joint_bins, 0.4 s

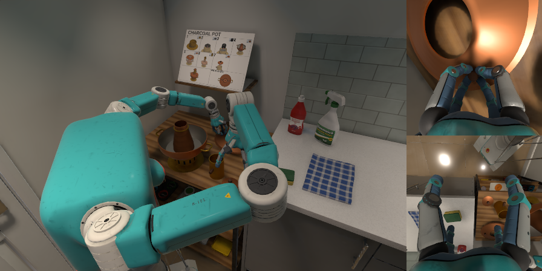R joints 98 31 -65 91 101 -100 -8, 418 -31 344, 0 0 -100, 0 100 0, 126, tips 0 -73 123, 72 0 123, 0 72 123, -72 0 123. L joints 52 65 -66 58 -84 53 -120, 561 519 60, 29 -10 -95, -49 -87 -6, 12, tips 0 12 122, 13 0 123, 0 -14 123, -13 0 121. Torso joints 502. Base. Camera 162 -586 882, 20 79 -58, 96 -29 -6

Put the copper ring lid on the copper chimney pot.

128 128 128 128 128 128 128 255 128 128 128 128 128 128 128 128 128 128 128 128 131 167 125 199 101 117 233 0 128 126 124 126 128 121 128 130 122 130 128 124 128 128 128 128
